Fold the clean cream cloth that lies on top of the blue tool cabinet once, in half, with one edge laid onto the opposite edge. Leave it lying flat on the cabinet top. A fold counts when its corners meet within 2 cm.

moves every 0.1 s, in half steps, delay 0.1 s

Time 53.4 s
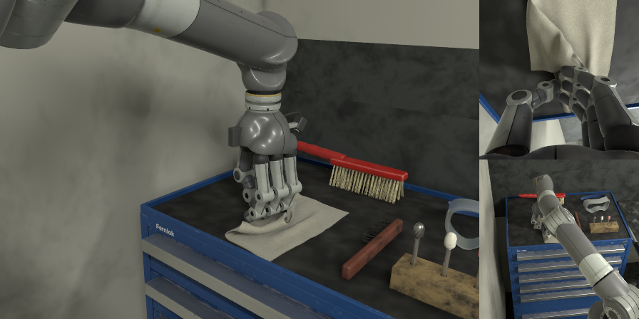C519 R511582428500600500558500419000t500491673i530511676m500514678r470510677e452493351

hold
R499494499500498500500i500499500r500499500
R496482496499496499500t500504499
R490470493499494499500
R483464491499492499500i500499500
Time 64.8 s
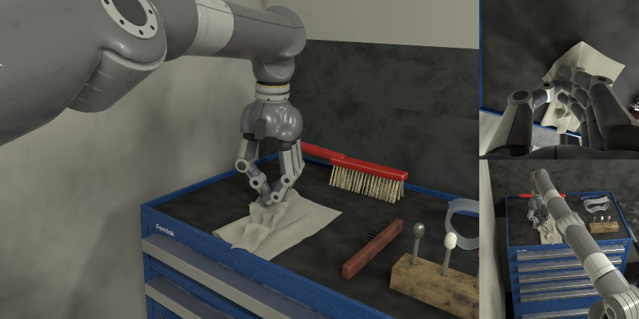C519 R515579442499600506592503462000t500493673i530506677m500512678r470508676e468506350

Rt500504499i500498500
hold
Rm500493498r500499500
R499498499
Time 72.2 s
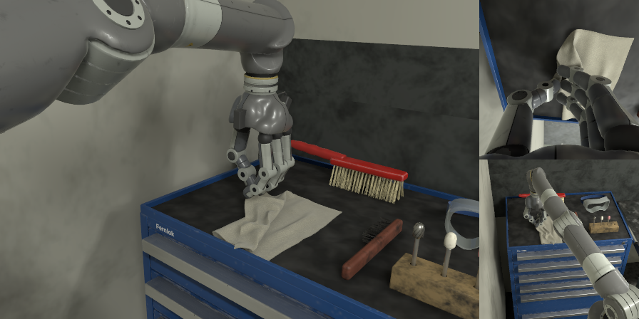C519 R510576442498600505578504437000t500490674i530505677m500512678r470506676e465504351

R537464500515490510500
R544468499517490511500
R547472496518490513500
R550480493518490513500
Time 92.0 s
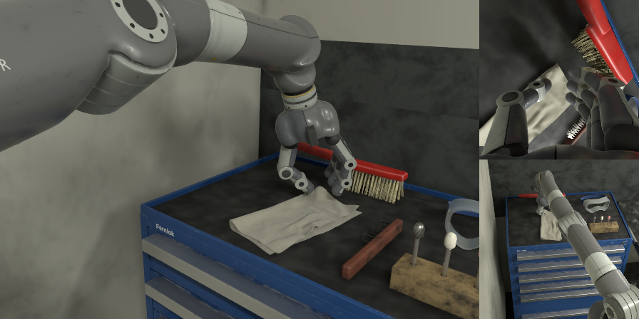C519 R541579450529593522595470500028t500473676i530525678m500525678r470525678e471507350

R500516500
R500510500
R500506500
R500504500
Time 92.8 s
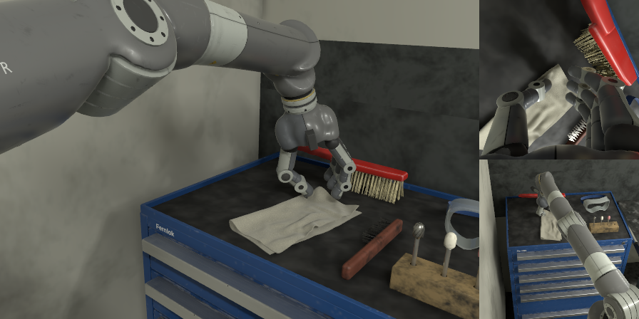C519 R541579450529593522595470500028t500474676i530525678m500525678r470525678e471508350

R463464486499518513500
R435474477500536525500
R421482471500554537500
R424488471500564545500
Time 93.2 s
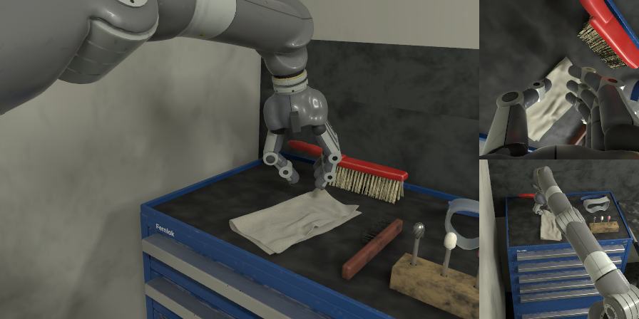C519 R531572447521596518597483481028t500473676i530525678m500525678r470525678e467500350

R435496477500568548500
R451500481498566547500
R466504486500554540500
R483508489500542531500
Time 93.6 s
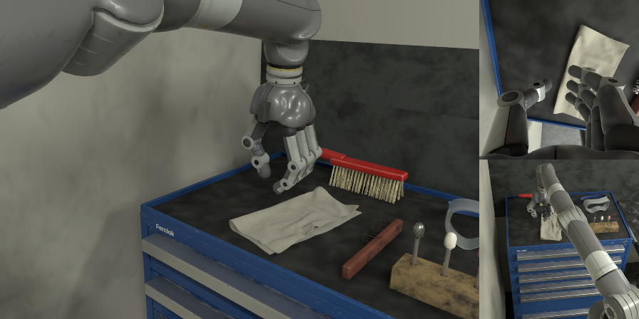C519 R518571442495599514577513437028t500473676i530525678m500525678r470525678e468498349

R492506494500524520500
hold
hold
hold
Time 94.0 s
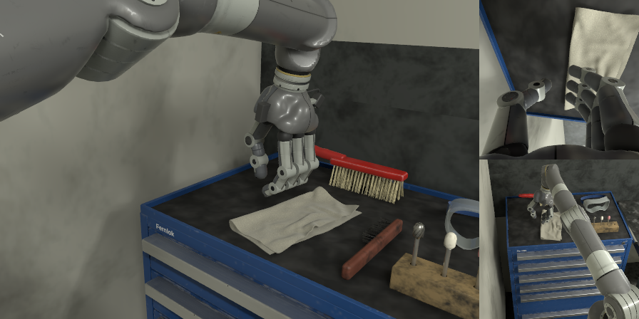C519 R516572441486598516565521427028t500473676i530525678m500525678r470525678e472499348

hold
hold
R501500499
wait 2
R500500500
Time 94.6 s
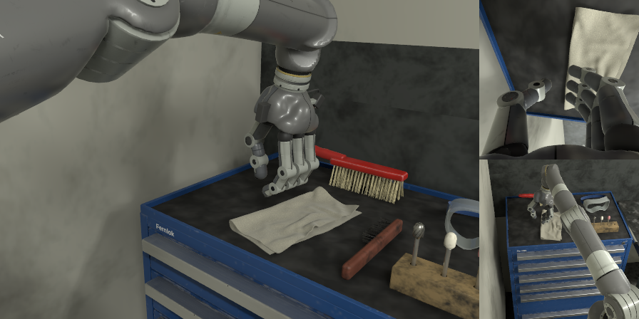C519 R516572441486598516565521427028t500473676i530525678m500525678r470525678e472500348

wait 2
R500512500
R500524500
R500530500
R500528500
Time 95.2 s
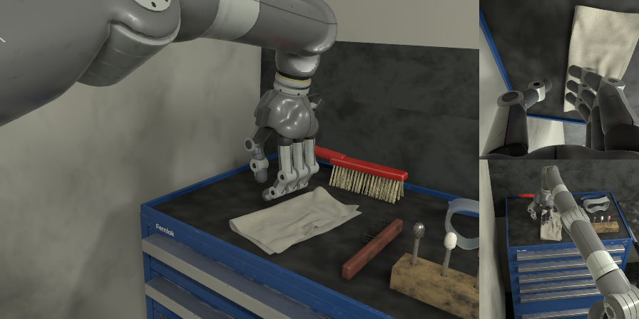C519 R516575441486598515565521427028t500473676i530525678m500525678r470525678e472501348

R500528500
R500526500
R500522500
R499514499
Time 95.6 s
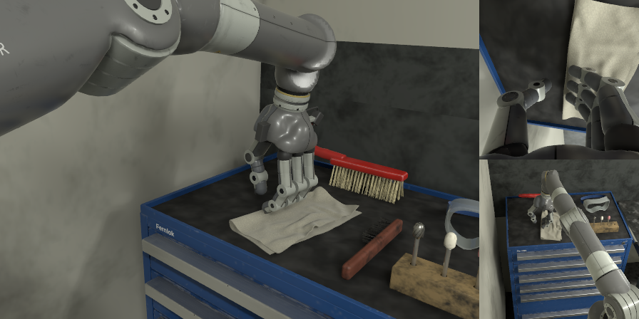C519 R517582441486598515565521427028t500473676i530525678m500525678r470525678e472503348

R499506499
R500502500
R500490500
R500476500
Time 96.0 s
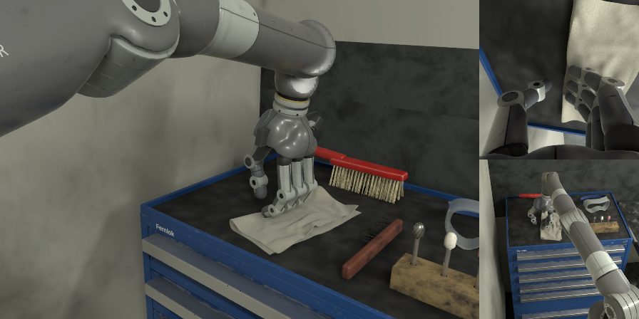C519 R516583441486598516565521427027t500473676i530524678m500524678r470524678e472503349

R500462500
R497458497
R487462487
R473470476
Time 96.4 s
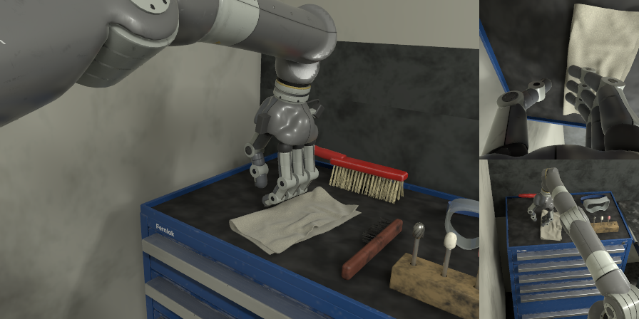C519 R516576441486598516565521427028t500473676i530525678m500524678r470525678e472500348

R459480464
R449490457
R452498457
R461504463
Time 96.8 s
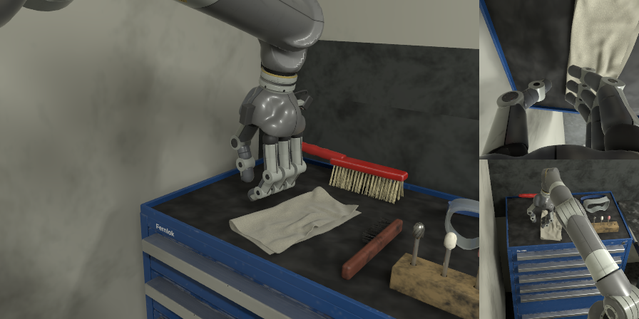C519 R508572434486598516565521427028t500473676i530525678m500524678r470525678e460482345

R476514476
R490522493
R500528500
R500530500
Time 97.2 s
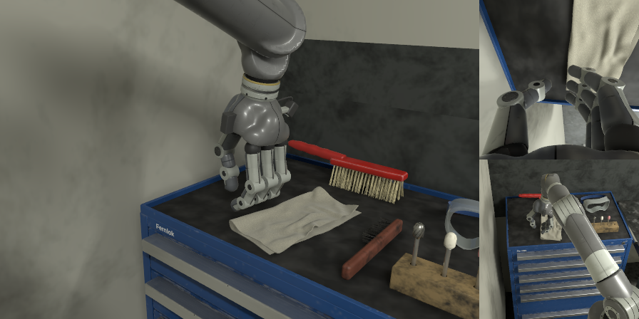C519 R502574429486598516565521427028t500473676i530525678m500524678r470525678e454476344

R500530500
R500528500
R500522500
R499516499
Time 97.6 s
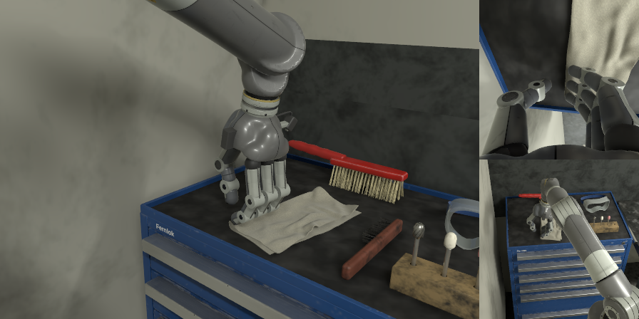C519 R503581429486598515565521427028t500473676i530525678m500524678r470525678e455479345

R499510499
R500504500
R500504500
hold
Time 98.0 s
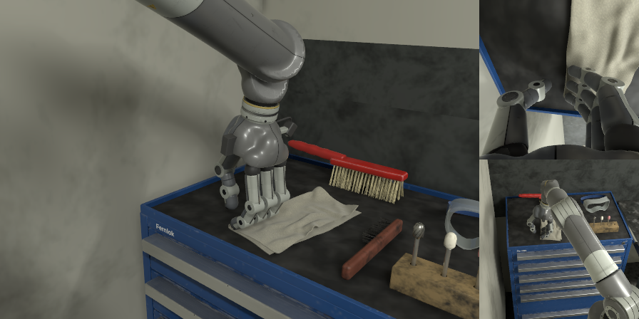C519 R503583429486598515565521427027t500473676i530524678m500524678r470524678e455480346

hold
R500490500
R500474500m500501500
R500456500
R499444499t500496500i500504500m500504500r500504500
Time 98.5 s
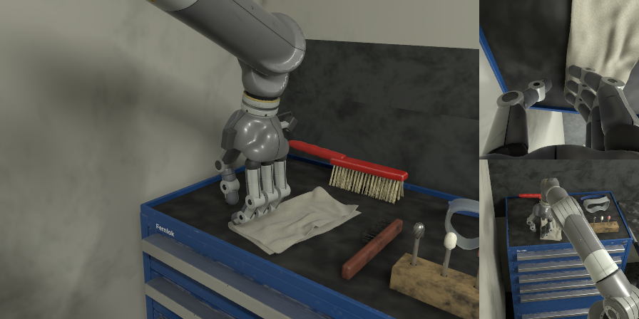C519 R503579429486598515565521427028t500473676i530524678m500525678r470524678e455479345

R497430497496500496500t500488500i500512500m500512500r500512500
R494424494493500493500t500480500i500520500m500520500r500520500
R486420491490500493500t500480500i500519500m500519500r500519500
R483422486489500491500m500513500
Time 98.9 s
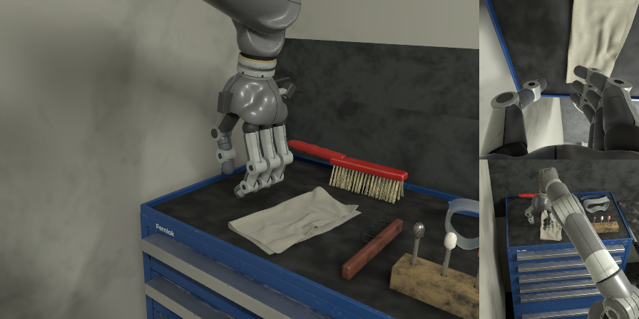C519 R502564428490599513565516426055t500460676i530539678m500539678r470539679e452473342

R480426483489500491500
R477434480489500491500
R477446480489498491500
R480458480490500493500i500501500r500501500
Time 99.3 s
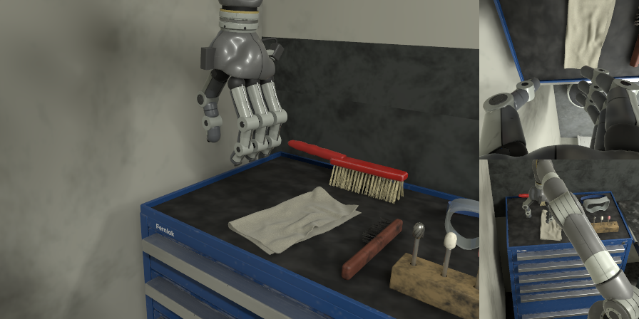C519 R498549424496600505566507425074t500450676i530547678m500548678r470547678e446467339

R485472484492500494500
R490482490493500496500
R496490496
hold
